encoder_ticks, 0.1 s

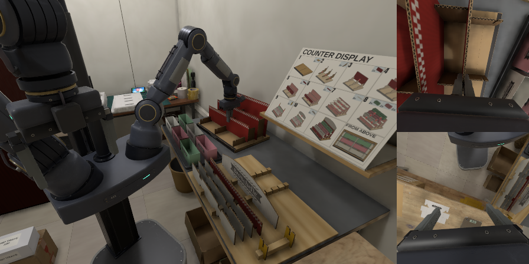R joints -9 11 15 84 -21 94 24, 407 -179 378, 0 0 -100, 0 100 0, 110. L joints 44 22 -37 94 11 49 -99, 187 625 102, 0 0 -100, -30 -95 0, 3. Torso joints 592. Base. Camera 759 -250 585, -60 64 -47, 75 67 -4
1947,2169,2219,3001,1809,3120,2320,110,2544,2293,1633,3116,2168,2606,924,3,592,0,0,2048

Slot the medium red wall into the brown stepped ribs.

1947,2169,2219,3001,1809,3120,2320,110,2552,2304,1639,3124,2177,2588,916,0,592,0,0,2048
